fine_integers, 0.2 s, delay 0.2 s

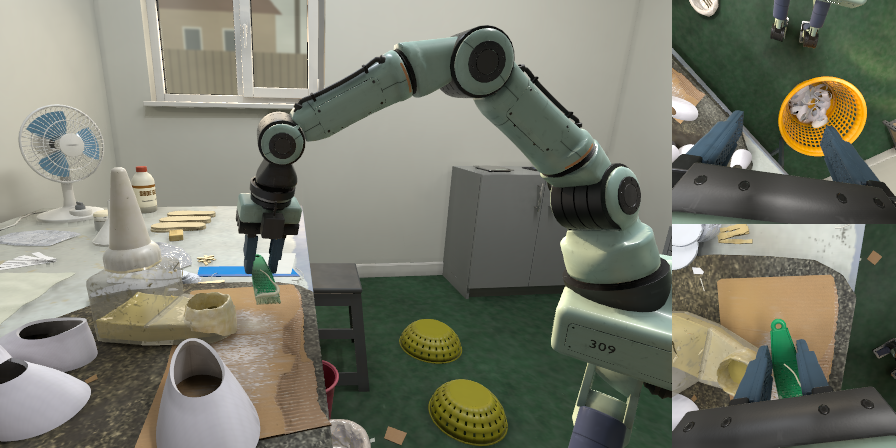R 308 -604 121, -3 -28 -96, -86 50 -12, 31. L 296 -26 452, 0 0 -100, 0 100 0, 94. Camera 701 -131 362, -76 -60 -27, -62 78 2
30839,-60440,12089,14536,-25747,3511,3130,29626,-2581,45248,-10,31411,-1,9400

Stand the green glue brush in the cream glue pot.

33232,-62126,15923,15733,-22989,6269,2679,29616,-2586,45252,-6,31413,-7,9400
